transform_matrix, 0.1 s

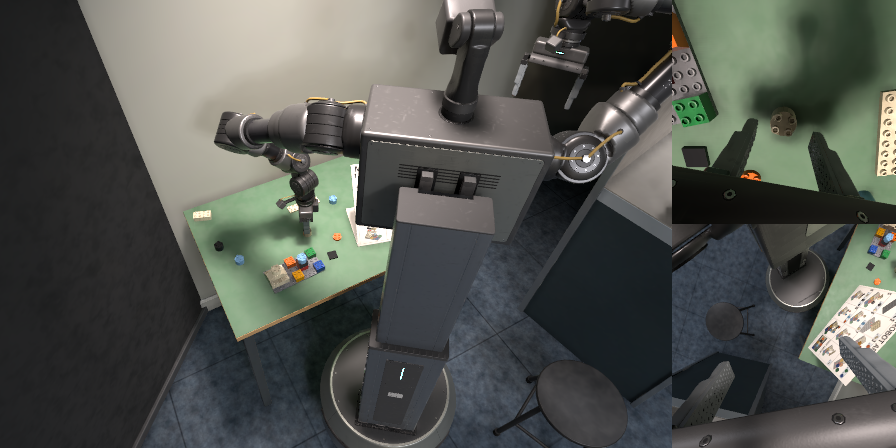R 266 -216 1426, -21 6 -98, 30 95 0, 110. L 307 383 797, 0 0 -100, 97 25 0, 54. Base. Camera -716 118 2022, 64 10 -76, 16 -99 1
right matrix: -0.932 0.298 -0.208 0.266 0.291 0.955 0.064 -0.216 0.217 -0.001 -0.976 1.426; gripper: 0.110
left matrix: -0.251 0.968 0.001 0.307 0.968 0.251 0.003 0.383 0.002 0.002 -1.000 0.797; gripper: 0.054
base: 0.000 0.000 0.000

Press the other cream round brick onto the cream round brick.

right matrix: -0.932 0.298 -0.208 0.266 0.291 0.954 0.064 -0.217 0.217 -0.001 -0.976 1.426
left matrix: -0.253 0.967 0.002 0.306 0.967 0.253 0.004 0.383 0.003 0.003 -1.000 0.797
